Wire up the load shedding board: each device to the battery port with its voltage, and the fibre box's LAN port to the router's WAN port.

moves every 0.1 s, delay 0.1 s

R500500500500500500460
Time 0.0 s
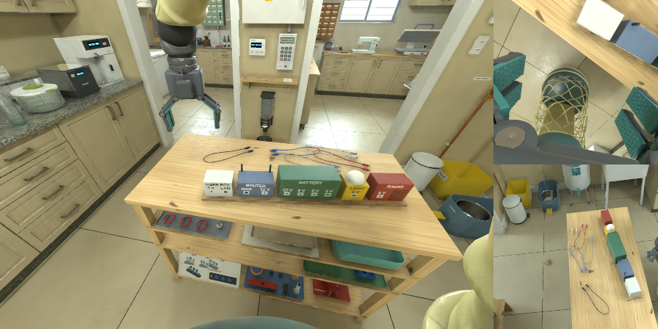C539 R464564368500600500599500515112e527459276

R509503504500504500460e510500506
R522508510500510500460e520500512
R536513516500514500460e518500511
R544516520500517500479e512500508
R546517521501519500500
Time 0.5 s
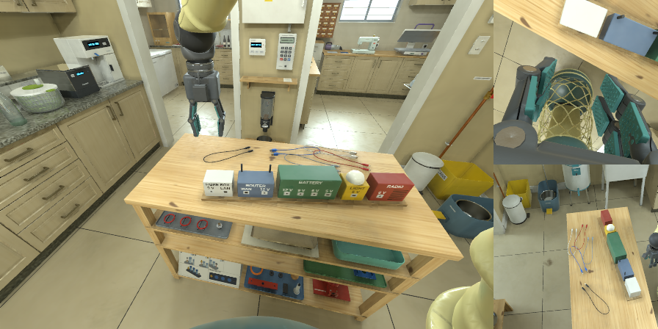C539 R475568373500600500600500499051e533459280

R547519521501520500500
R548519520500520500500
R549518521500520499500
R548518521501520499500
R546517520501520499500
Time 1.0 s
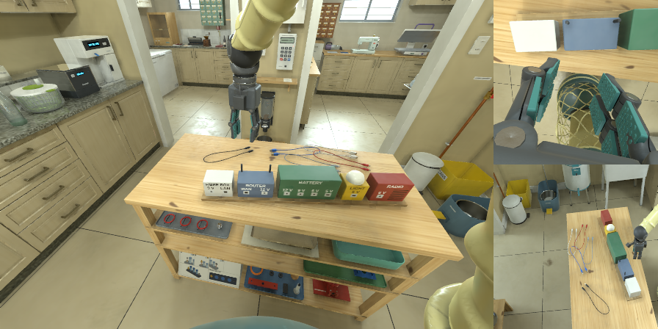C539 R502578384500600500592500462050e537460285

R546517520500519499500
R548517521501519499500
R548518522501520499500
R546518521501520499500
R545519521501520499500e507511523
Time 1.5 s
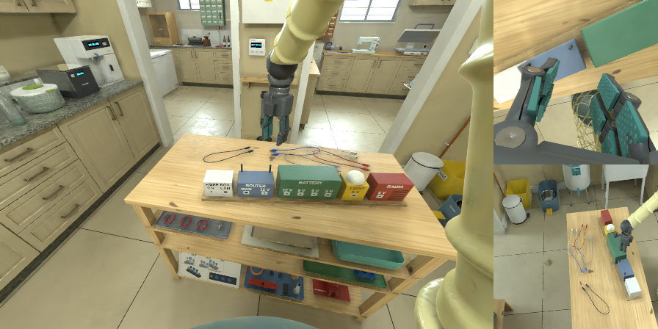C539 R528588396500600500572500431050e539464294

R547520521500520499500
R549519521500519499500
R548519521501519499500
R547518521501520499500
R547518521501520499500
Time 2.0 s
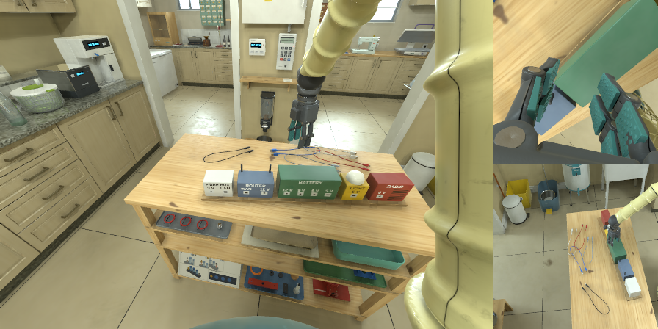C539 R554598408501600500541500409050e544471308

R547519521500519499500
R547519521500519499500
R547518521501520499500
R546518521501520499500
R546519521501519499500
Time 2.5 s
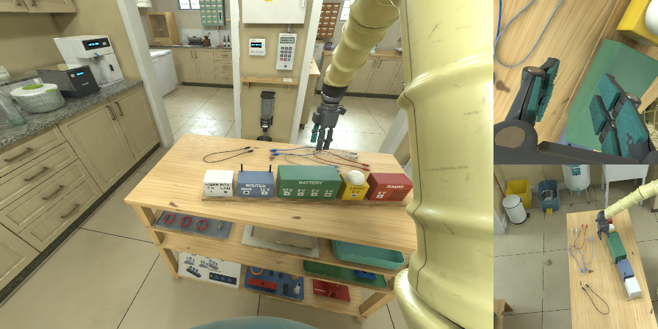C539 R580608419502600499505499400050e551481322

R546520521501519499500
R543524521500518499500
R540531519500517499500
R529539514501512499500e518530525
R516545507501507500500e514527520
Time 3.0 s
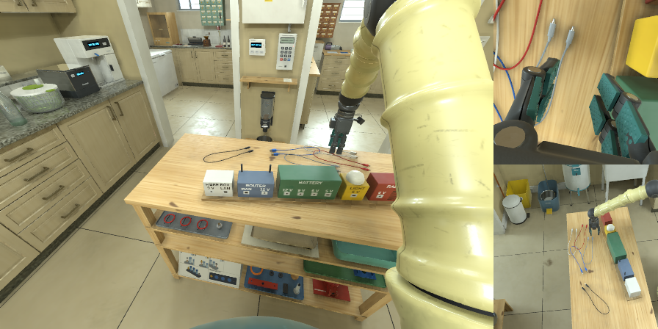C539 R603623430502600498472499404050e559497338

R504542502501503500500e507523516
R499534500
R497520500
R498507500
hold
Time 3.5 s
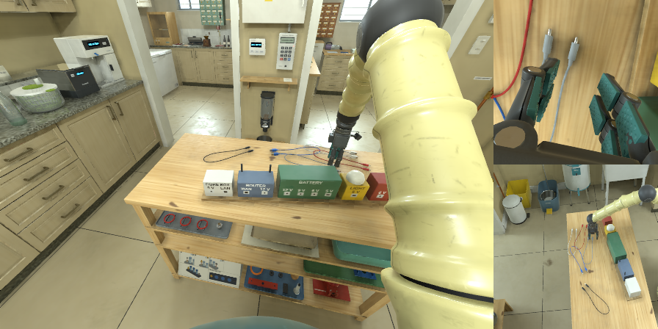C539 R606640431502600498468499405050e564508346

hold
hold
hold
hold
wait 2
R505513502500499500475
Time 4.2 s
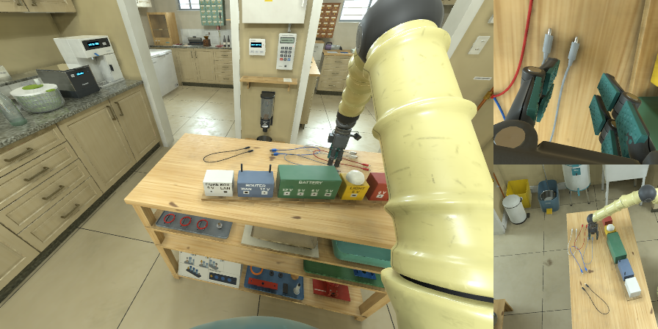C539 R606640431502600499468500405050e564508346

R511525504
R511528504500499500500
R507521503
R503516499
R501513499
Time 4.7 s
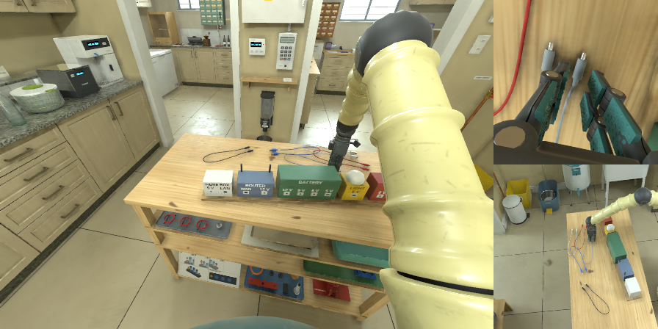C539 R609651433502600498469499405025e567515350

R500508499
R500503500
hold
R499498499500499500475
hold
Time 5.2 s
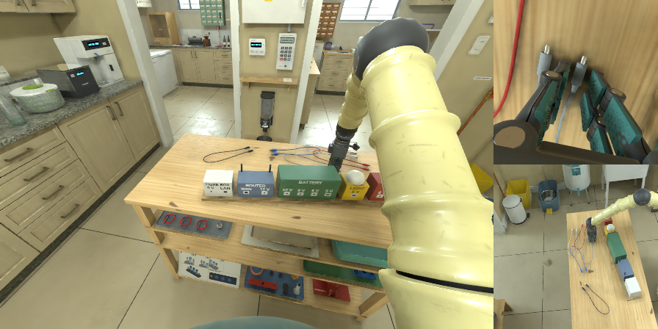C539 R610654433502600499469500405025e568518352

R500500500
hold
R500499500
R499494501
R498487501
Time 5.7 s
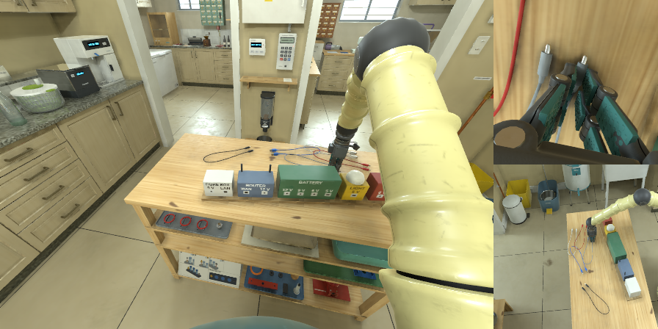C539 R610654433502600499470499405011e568518352

R498477500
R499473500
R500481500
hold
hold
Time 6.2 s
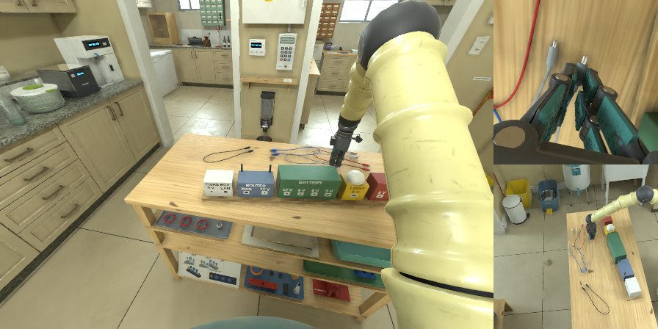C539 R610644433502600499470500405011e567512349

R499501500
hold
hold
hold
R494484500500494500500
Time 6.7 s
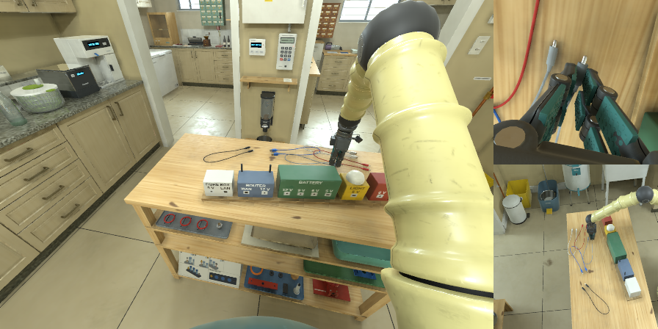C539 R610644433502600499470499405011e567512349

R488467500500488500500
R480451500500483500500
R473446499500478500500
R462449495500476500500
R451458489499475500500
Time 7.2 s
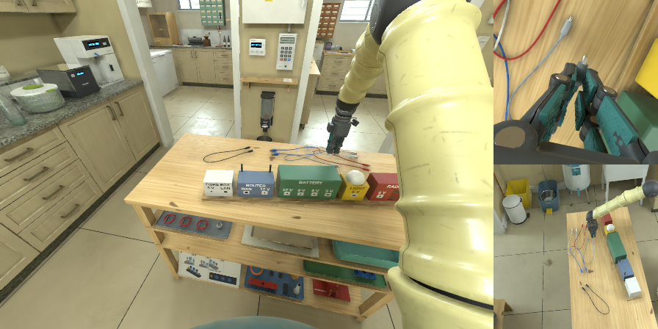C539 R600623433502600500499500400011e565500341

R442469484499476500500
R437479481500477500500e480474475
R435486480500478500500e480477477
R435489479499479501500
R435491479499480501500
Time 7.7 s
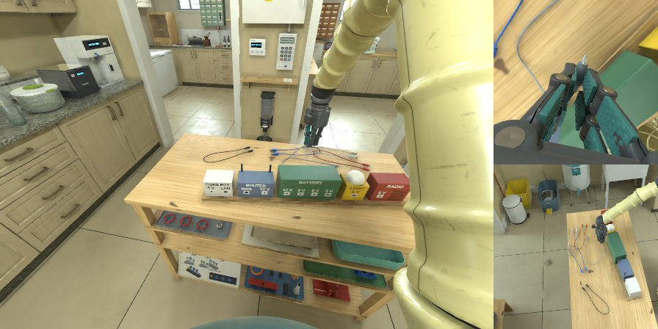C539 R567610424503600502542500409011e553485326

R435492479499480500500
R435491479499479500500
R434491479499479501500
R437491477500479501500
R440493471500478501500
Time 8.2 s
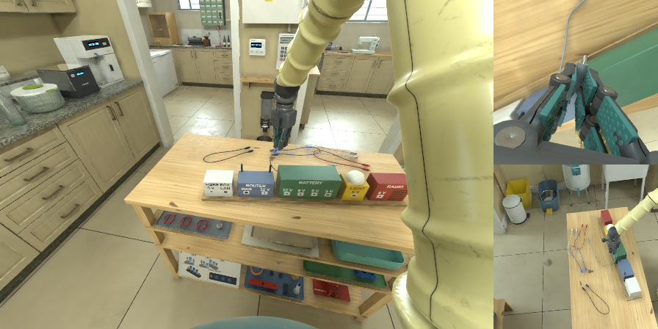C539 R532606412503600502574499432011e540477316

R446495462500477501500e494486478
R453498453499477501500e499484475
R463502444499478501500e502483473
R472506439499478501500e505483471
R480512436499479501500e508485473
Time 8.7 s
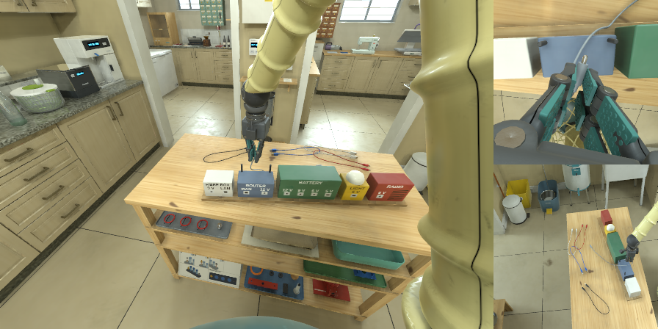C539 R507605388502600503595499469011e535469302

R490519438499480500500e510489480
R506532452499485500500
R520544470499490501500
R527550488
R527548501499499500500
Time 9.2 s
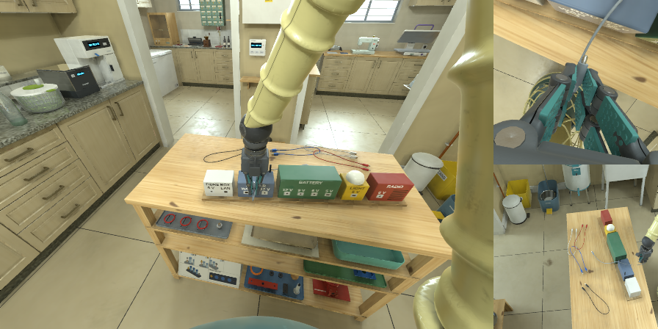C539 R508621363500600503600500497011e539465297

R519543507
R511538509
R506532511
R503525511
R502514506
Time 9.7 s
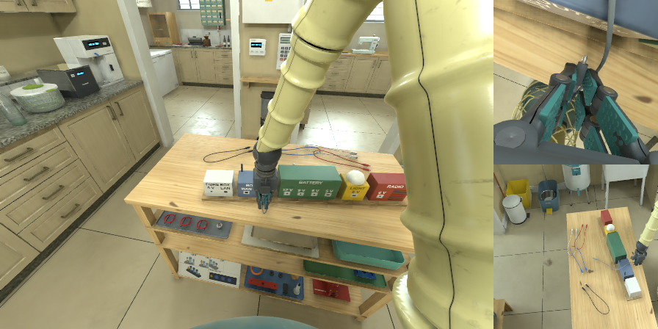C539 R516643367500600502600500497011e538476315

R500504501501500500500
hold
hold
hold
R505501507
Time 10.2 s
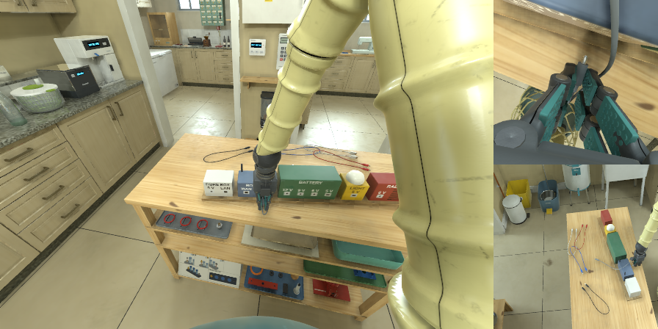C539 R516645368500600503600500497011e537479318

R509500513
R507500512
R502501508
R499500505
R499499504
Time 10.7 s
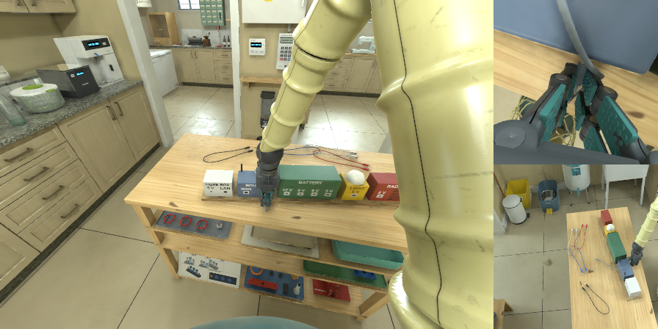C539 R519645373500600502600500497011e539480320

R500500504
R500500505
R500500506
R500501508
R500500509
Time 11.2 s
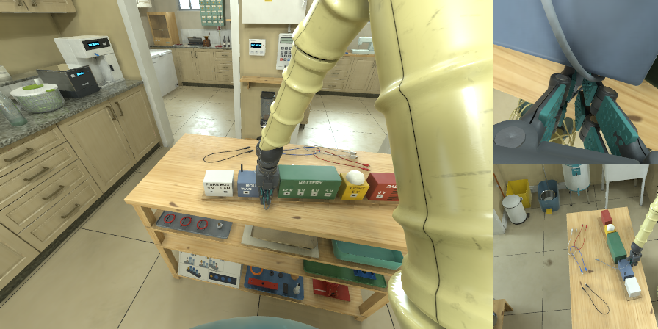C539 R519645376500600502600500497011e540481321

R500500510
R500500509
hold
R500501503
R500501500
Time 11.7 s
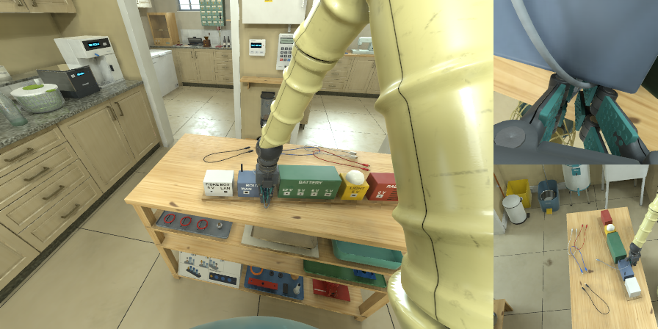C539 R519645377500600501600500497011e541482323

hold
R500500500
hold
hold
R500500500500500500515
R500500500500500500513
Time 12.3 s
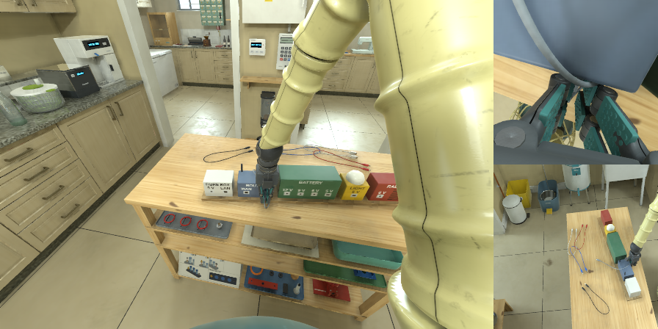C539 R519645377500600502600500497011e540481322

hold
hold
R499491499500501500500
R499475498500503500500
R499461496500504500500
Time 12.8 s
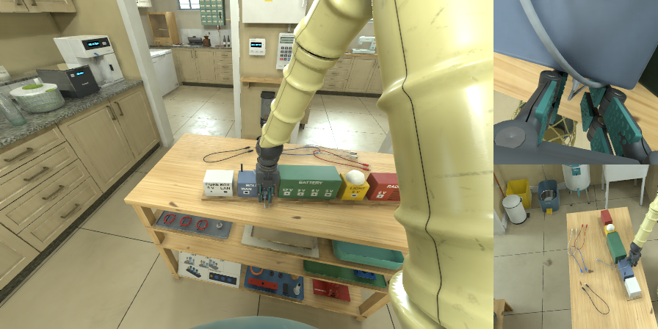C539 R519642376500600502600500496025e540481320

R500452494500505500500e511473465
R502448495500506500500e512473462
R504447497500508500500e511475461
R510453506499513500540
R519465522499520500540
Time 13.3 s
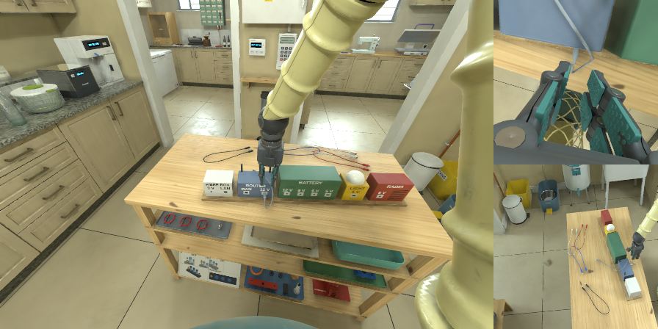C539 R520616375500600503599500483025e545467302

R526480537499525500540
R531494543499527500540
R532502545499527500525
R531504544499526500500
R530504545500526500500
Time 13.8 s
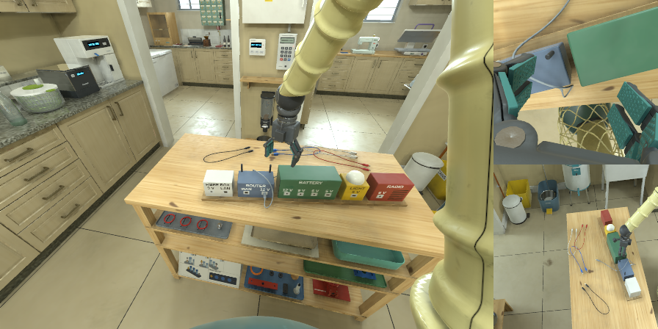C539 R535609395500600501580500440096e545469305

R531504547500526500500
R530504545500526500500
R527505542500525500500
R522505535501521499500
R517504527501516499500e501516518
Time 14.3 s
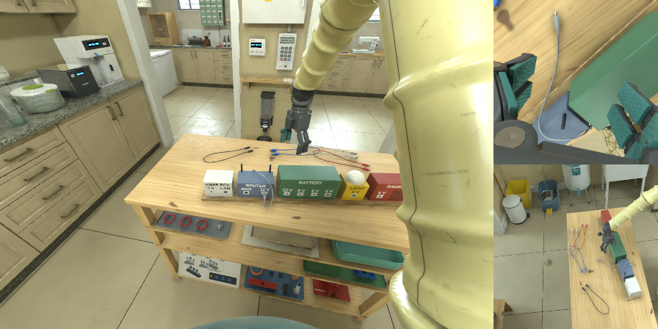C539 R551611419500600499543499410096e543481321

R511502516501510500500e503510511
R506501506e501504504
Re499500500
hold
hold
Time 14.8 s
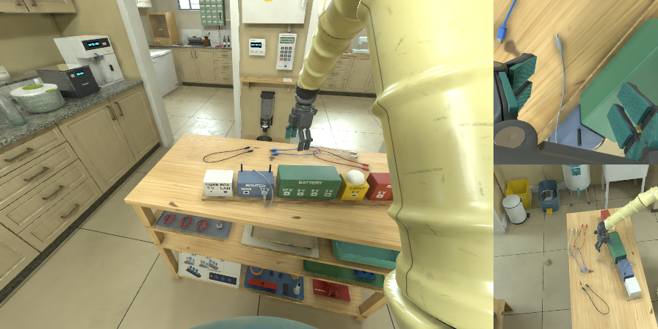C539 R555612425500600500532500405096e543486327

R499513505500494499460
R497526509500487499460
R496536513500483499460
R497540514501480499476
R498538513501480499500
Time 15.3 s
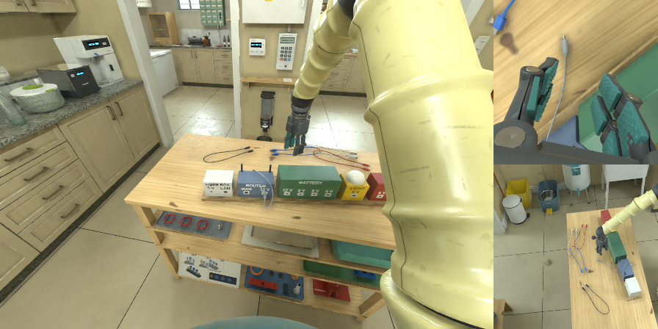C539 R554624429501600500550499414050e545491333

R498534512501482499500
R497528510501486500500
R497521506501490500500
R499510502501494500500
R499502500
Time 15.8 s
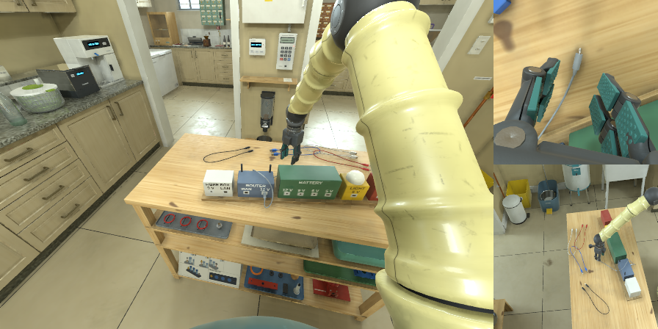C539 R552640434502600501572499431050e549502342

hold
hold
R499515500500498500475
R500529499500497500500
R500530499500497500500
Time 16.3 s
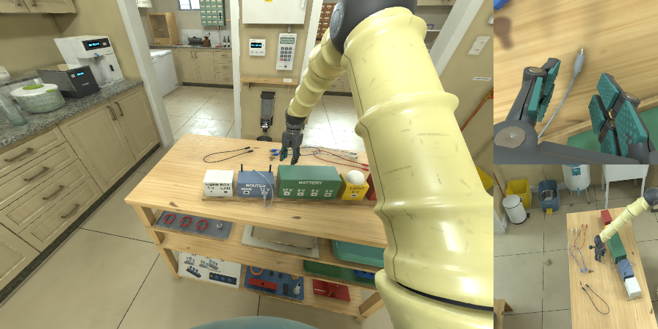C539 R552644435502600501574500433042e550504344

R500522500
R500517499
R500515499
R500509501
hold
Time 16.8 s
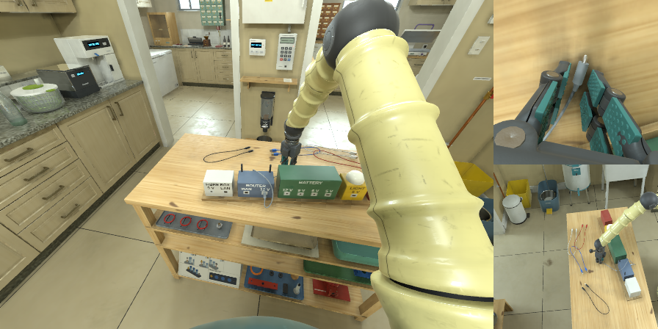C539 R552655434502600501575499434025e550511349

hold
R500500499500500500475
hold
hold
hold
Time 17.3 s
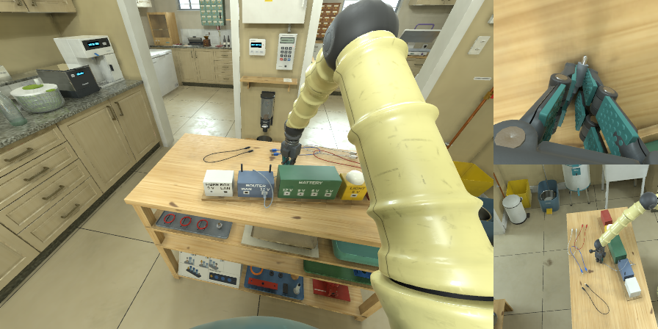C539 R552655434502600501575500434011e551512349

R499499500
R499494500
R500487499
R500477499
R499472500
R499481500
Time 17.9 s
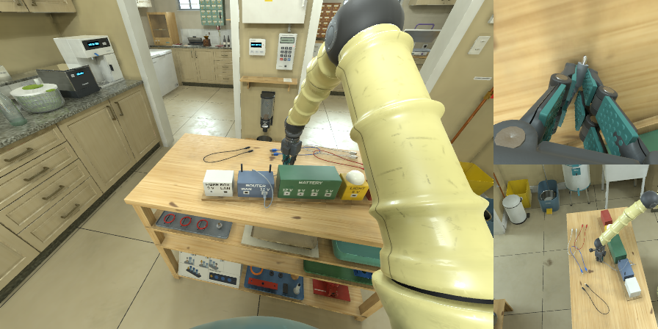C539 R552650434502600502575500434011e550508347

hold
hold
R500500500
hold
hold
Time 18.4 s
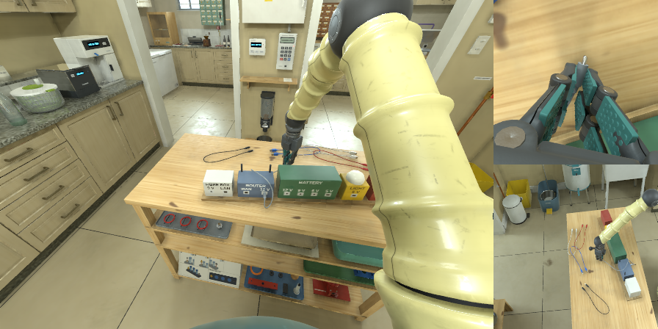C539 R552645434502600501575500434011e550506345

R500499499
hold
hold
hold
R494484495500498500500e501488491
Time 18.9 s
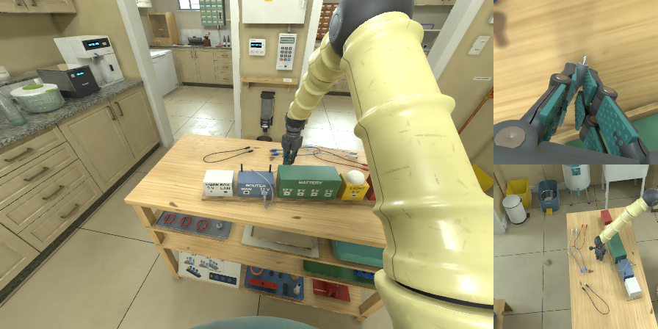C539 R552645434502600501575500434011e550505345

R488467489500496500500e499475481
R483450483500494500500e495465472
R479442479500493500500e494462467
R477439479500493499500e494461462
R478439477500493499500e494463461
